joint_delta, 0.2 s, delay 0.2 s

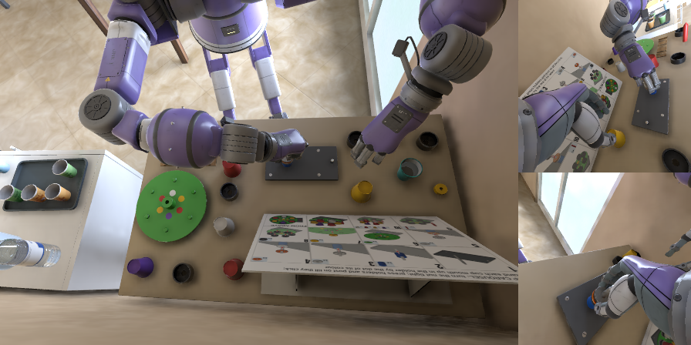R joints 120 22 -88 90 111 -63 -44, 478 65 61, -1 -1 -100, -27 96 -1, 28, tips 16 25 124, 24 69 125, 7 68 125, -10 43 56. L joints -22 123 56 91 130 -55 -39, 559 230 163, 0 0 -100, -50 87 0, 40, tips 15 -20 125, 24 -74 126, 6 -74 126, -10 -40 66. Torso joints 312. Camera 782 16 721, -39 -4 -92, 20 97 -13

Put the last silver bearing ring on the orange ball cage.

R500501500501498502505504t500498500i500502500m500502500r500499500 L588434400609361583755499t500499500i500501500m500500500r500500499
